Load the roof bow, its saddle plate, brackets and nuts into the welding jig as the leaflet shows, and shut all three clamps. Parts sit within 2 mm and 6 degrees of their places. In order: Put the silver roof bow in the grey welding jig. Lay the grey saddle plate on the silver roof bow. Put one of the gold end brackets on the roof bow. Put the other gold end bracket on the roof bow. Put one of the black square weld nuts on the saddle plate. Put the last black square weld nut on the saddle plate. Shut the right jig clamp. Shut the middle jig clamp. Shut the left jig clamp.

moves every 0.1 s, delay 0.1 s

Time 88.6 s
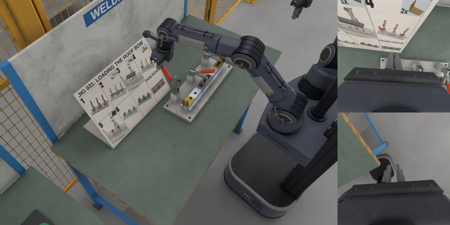C554 R671736576500600500585500553013e716650517 L490728474482598512556500583002e569664428

L531493479
L538495475
L542500472
L542506472
L539512474
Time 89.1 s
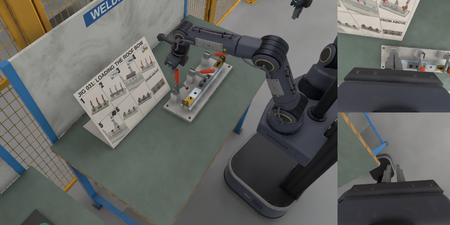C554 R671736576500600500585500553013e715650517 L506725463482598511556500583002e583654415

L534516477
L527518481
L519517486
L513514491
L509511494
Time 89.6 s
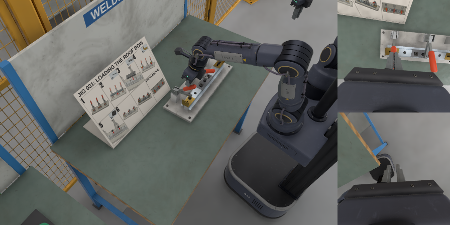C554 R671736576500600500585500553013e715650517 L522733452482598511556500583002e595650405

L505505496
L502501498
hold
hold
L500496499
L498490500
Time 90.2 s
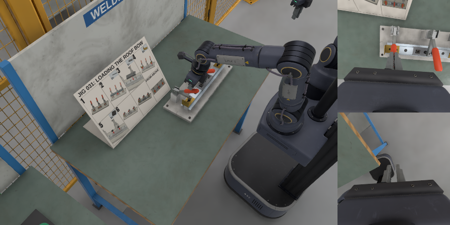C554 R671736576500600500585500553013e715650517 L524736451482598511556500583002e596650405

L496481503
L497475504500500500540
L507477502500500500540
L519481499500500500540
L533485496500500500540
